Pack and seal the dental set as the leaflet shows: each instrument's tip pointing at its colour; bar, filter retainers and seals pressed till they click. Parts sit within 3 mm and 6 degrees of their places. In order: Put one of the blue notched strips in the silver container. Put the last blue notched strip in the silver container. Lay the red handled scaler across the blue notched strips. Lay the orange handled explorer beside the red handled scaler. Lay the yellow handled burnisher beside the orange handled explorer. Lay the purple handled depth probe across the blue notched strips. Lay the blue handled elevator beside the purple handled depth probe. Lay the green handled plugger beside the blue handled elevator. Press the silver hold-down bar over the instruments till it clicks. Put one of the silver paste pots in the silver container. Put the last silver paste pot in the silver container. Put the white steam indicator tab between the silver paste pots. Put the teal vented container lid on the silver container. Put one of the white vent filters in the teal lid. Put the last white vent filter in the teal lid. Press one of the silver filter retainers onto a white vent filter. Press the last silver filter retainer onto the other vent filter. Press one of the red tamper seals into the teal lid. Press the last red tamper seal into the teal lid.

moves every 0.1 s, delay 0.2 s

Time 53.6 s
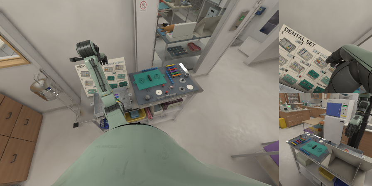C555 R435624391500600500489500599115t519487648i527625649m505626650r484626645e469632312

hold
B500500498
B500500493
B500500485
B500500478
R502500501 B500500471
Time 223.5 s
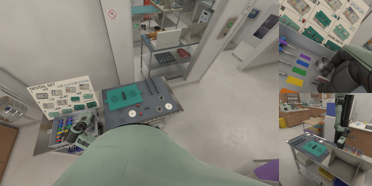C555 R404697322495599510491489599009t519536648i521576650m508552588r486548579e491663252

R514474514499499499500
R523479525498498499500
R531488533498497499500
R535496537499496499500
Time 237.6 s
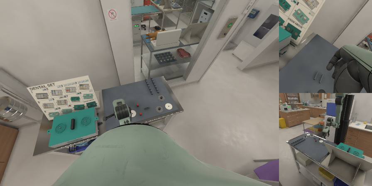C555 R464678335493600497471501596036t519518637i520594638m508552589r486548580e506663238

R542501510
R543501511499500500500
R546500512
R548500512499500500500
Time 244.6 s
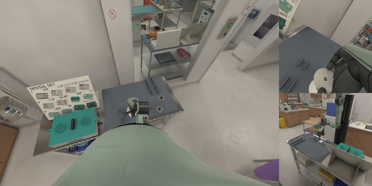C555 R484683340486599493471502596033t521520632i521592633m508553580r486549572e502663239

R453501489
R453500489
R454500490
R453500490
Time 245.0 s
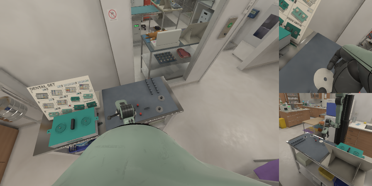C555 R462683335486599493471502596033t521520632i521592633m508553580r486549572e506663237

R451500489
R449500488
R448500488
R448500488t501504499i500496500r500501499
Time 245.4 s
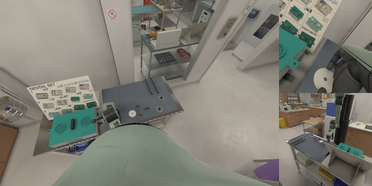C555 R441683330486599494471502596033t521520632i521592633m508553580r486549572e506663242

R448500488
R451500489
R456501490
R464503492
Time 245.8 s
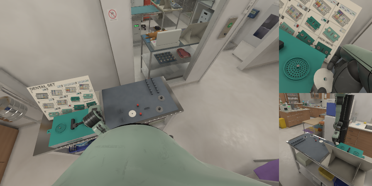C555 R418683325486599494471502596033t521520632i521592633m508553580r486550571e499663250

R476506495
R487507497
R495503499
hold
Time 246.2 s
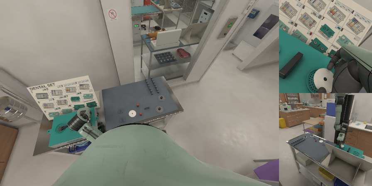C555 R403684321486599494471502596033t521520632i521592633m508553580r486550571e490662255

hold
hold
R501503500499500502500
R501506500499500503500
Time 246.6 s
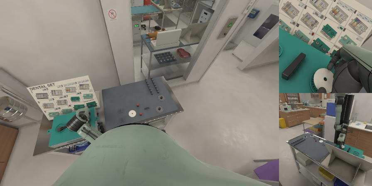C555 R400686321485599493471502596033t521520632i521592633m508553580r486550571e489662255

R500506500
R500505500500500501500
R500506500
R500507500
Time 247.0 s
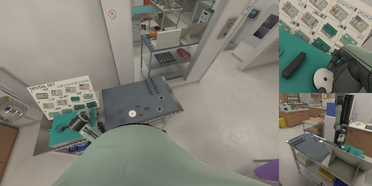C555 R400688321482598492471502596033t521520632i521592633m508553580r486550571e491663254

hold
hold
hold
Rt499502499i500498499
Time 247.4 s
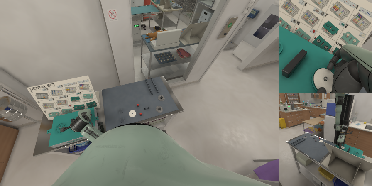C555 R400690321482598492471502596033t521520632i521592633m508553580r486550571e492663253

R500499500t501500500i500499500
Rt500499501i500501501
R500498500t499499502i499501503
R500498500t499498503i499502503
R500496500t499498504i499502504m500499504r500499504
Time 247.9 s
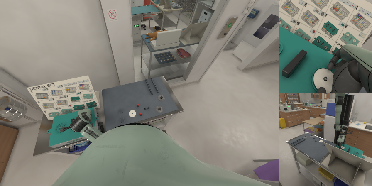C555 R400690321482598492471502596034t522520633i521593634m508553580r486550571e492663254

R500488500t500499502m500499506r500499506
R502480501i500500501m500500507r500499506
R514477504500499500500m500500505r500499504
R528479507500498499500r500499503
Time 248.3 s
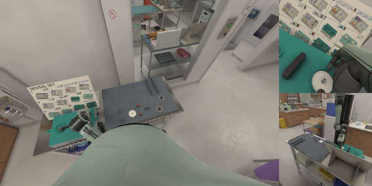C555 R401686321482598493471502596036t521518636i520595638m508552585r487549576e491663254

R540487510500497499500m500500502
R547495512500496500500
R549499512500496500500
R549500512500496499500
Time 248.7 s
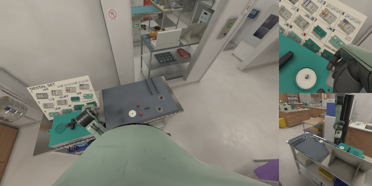C555 R414678324483598492467502594036t521518636i520594638m508552589r487548579e495663253

R549500513500495499500
R549501513500495499500
R549501512500496499500
R548500512501496498500
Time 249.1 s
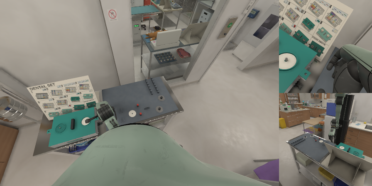C555 R437678330483598491460502592036t521518636i520594638m508553589r487548579e503663247

R547500512501496498500
R547501512500496499500
R547501512500496499500
R547502512500496498500
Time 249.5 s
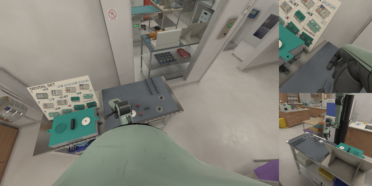C555 R458678335485598491454501589036t521518636i520594638m508553589r487548579e504663243

R546508512500496498500
R545516512500496499500
R536527510
R524535507500499498500
